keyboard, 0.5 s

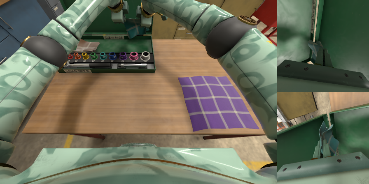R 21 259 612, -16 68 71, -4 72 -70, 4. L -80 237 599, 11 70 70, 5 -71 70, 3. Base. Head 0 60. Camera 385, 0 87 50, 100 0 0

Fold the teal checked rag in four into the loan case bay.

R> a3 f27 w2 q7 j1 x4 L> f23 s9 q7 j1 x3
